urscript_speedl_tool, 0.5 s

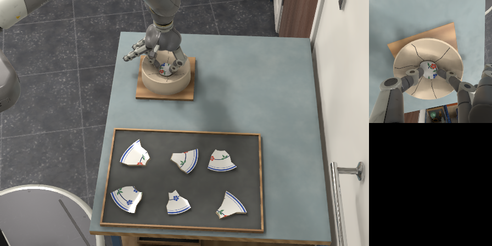R -64 1492 1383, 0 100 1, -92 0 38, 32, tips 0 -28 176, 30 124 158, 0 27 178, -30 120 161. Base. Camera 2359, 0 79 61, 100 0 0

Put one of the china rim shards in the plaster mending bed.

speedl(in_tool([0.003, 0.002, -0.025, 0.00, 0.00, 0.00]), a=5)
rq_move(200)
set_thumb([0.000, 0.000, 0.000])
set_index([0.000, 0.000, 0.000])
set_middle([0.000, 0.000, 0.000])
set_ring([0.000, 0.003, -0.004])
set_base([0.000, 0.000, 0.000])
